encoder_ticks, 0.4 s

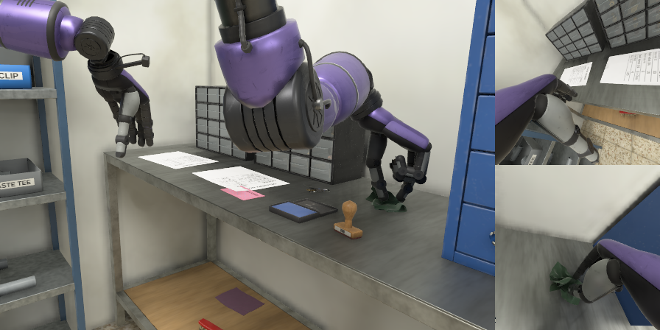R joints 14 13 17 84 -25 -85 65, 662 -782 919, 0 0 -100, 8 -100 0, 6, tips 26 59 218, 27 105 220, 11 76 130, -17 70 116, -38 69 103. L joints 62 13 -92 87 25 -75 85, 764 -25 1008, 0 0 -100, -100 0 0, 168, tips 26 19 216, 37 -182 218, 7 -183 219, -22 -184 213, -49 -181 180. Torso joints 794. Camera -349 -502 1207, 97 11 -22, 11 -99 1
2207,2201,2245,3002,1761,1086,2789,6,26,59,218,27,105,220,11,76,130,-17,70,116,-38,69,103,2758,2201,1005,3043,2335,1197,3013,168,26,19,216,37,-182,218,7,-183,219,-22,-184,213,-49,-181,180,794

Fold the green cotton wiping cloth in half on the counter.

2207,2201,2246,3008,1761,1080,2786,12,26,54,218,26,110,219,11,76,129,-18,70,116,-37,69,103,2758,2201,1005,3044,2335,1197,3013,168,26,19,216,37,-182,218,7,-183,219,-22,-184,213,-49,-181,180,794
